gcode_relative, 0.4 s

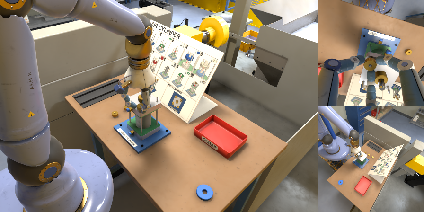R 394 32 164, 0 0 -100, 36 93 0, 27, tips 0 -23 145, 17 10 145, -19 11 145. Base. Camera 1 -407 646, 57 52 -64, 69 -72 3

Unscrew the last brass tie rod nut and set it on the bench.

G91 G1 X0.1 Y0.1 Z0.7 A0.0 B0.0 C-36.0 S33.8
M100 (thumb) 0.0 -2.1 2.3
M100 (index) 4.6 2.1 2.7
M100 (middle) -2.7 0.6 1.1
